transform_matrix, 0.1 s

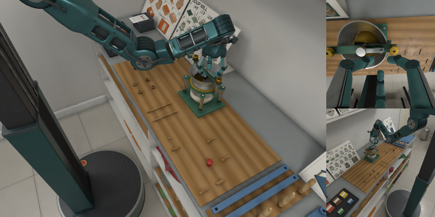R 592 -64 245, -1 -2 -100, -43 -90 2, 37, tips 0 -27 152, 23 13 152, -24 14 152. Base. Camera 147 -682 864, 24 61 -76, 93 -36 0
matrix: 0.904 -0.428 -0.008 0.592 -0.428 -0.904 -0.015 -0.064 0.000 0.017 -1.000 0.245; gripper: 0.037; thumb: 0.000 -0.027 0.152; index: 0.023 0.013 0.152; middle: -0.024 0.014 0.152
base: 0.000 0.000 0.000

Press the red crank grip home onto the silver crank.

matrix: 0.774 -0.633 -0.011 0.573 -0.634 -0.774 -0.013 -0.113 0.000 0.017 -1.000 0.230; thumb: 0.000 -0.026 0.152; index: 0.023 0.014 0.152
